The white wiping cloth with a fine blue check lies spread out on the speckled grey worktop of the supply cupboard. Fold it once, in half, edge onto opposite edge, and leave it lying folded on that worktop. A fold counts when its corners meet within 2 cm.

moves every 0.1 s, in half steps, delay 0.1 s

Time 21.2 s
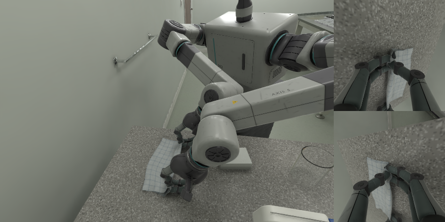C536 R504617354453588512585548478002t500490644i512509645m488509645e503540436 L493617312454588512415452523002t500510644i512491645m488491645e611531315

Rt500495501i500505501m500505501 Lt500505501i500495501m500495501
R502498504 Lm500499500
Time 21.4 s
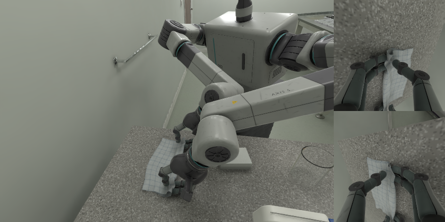C536 R504617354453587512585549478017t500483645i512516646m488516647e503540436 L493617312454588512415452522017t500518646i512484647m488484647e611531315

hold
hold
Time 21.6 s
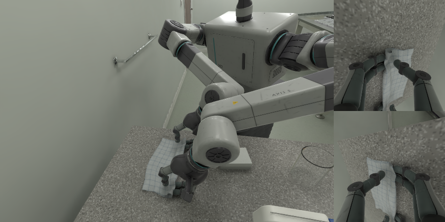C536 R504617354453587512585549478017t500482645i512517647m488517647e503540436 L493617312454588512415452522017t500518646i512483647m488483647e611531315

R508488503498500496500 L508488503499500498500m500499500
R515480500498500495500t500497500i500503500m500503500 L515478500498500496500t500502500i500498500m500498500
